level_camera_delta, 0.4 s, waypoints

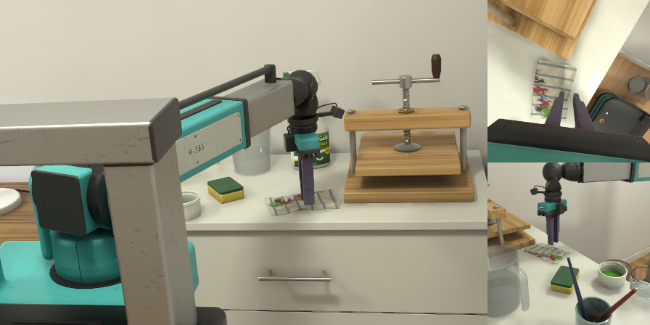R 86 709 1771, 0 100 3, 12 3 -99, 22. Camera 1565, -3 33 94, 100 9 0

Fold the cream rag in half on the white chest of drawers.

R502523499502500500500
